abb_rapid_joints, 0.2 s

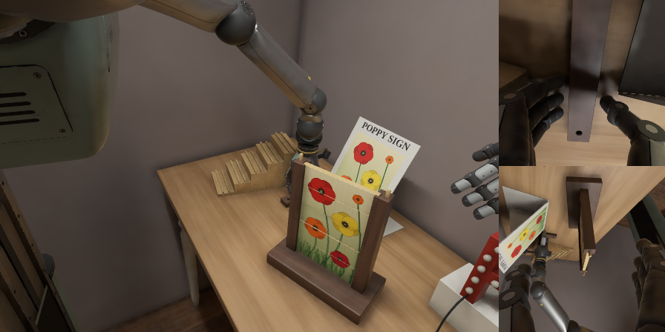R joints 104 13 -142 54 -33 75 -63, 627 -112 1130, -38 48 -79, -78 -62 0, 126, tips 0 -75 145, 23 74 147, 0 74 147, -23 74 147. L joints 69 28 -125 49 -43 11 -135, 574 344 783, 0 0 -100, 22 -98 0, 45, tips 0 32 145, 23 -30 147, 0 -31 147, -23 -31 147. Torso joints 906. Base. Camera 173 -411 1399, 24 82 -53, 96 -28 0
T_ROB_R: MoveAbsJ [104.1,13.0,-142.4,53.7,-33.2,75.4,-62.6], vmax, fine, tool0;
T_ROB_R: g_MoveTo 126.1;
T_ROB_R: Set_thumb [0.0,-75.3,145.1];
T_ROB_R: Set_index [23.0,73.6,146.7];
T_ROB_R: Set_middle [0.0,73.6,146.7];
T_ROB_R: Set_ring [-23.0,73.6,146.7];
T_ROB_L: MoveAbsJ [69.0,27.7,-125.0,49.4,-42.8,11.5,-134.7], vmax, fine, tool0;
T_ROB_L: g_MoveTo 45.2;
T_ROB_L: Set_thumb [0.0,32.3,144.8];
T_ROB_L: Set_index [23.0,-30.3,146.5];
T_ROB_L: Set_middle [0.0,-30.6,146.6];
T_ROB_L: Set_ring [-23.0,-30.8,147.0];
Set_torso [905.9];
Set_base [0.0,0.0,0.0];

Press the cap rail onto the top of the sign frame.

T_ROB_L: MoveAbsJ [68.9,27.7,-125.0,49.3,-42.7,11.4,-134.7], vmax, fine, tool0;
T_ROB_L: g_MoveTo 45.4;
T_ROB_L: Set_thumb [0.0,32.5,144.7];
T_ROB_L: Set_index [23.0,-29.8,146.4];
T_ROB_L: Set_middle [0.0,-30.7,146.5];
T_ROB_L: Set_ring [-23.0,-30.9,146.9];
Set_base [0.0,-0.2,0.0];
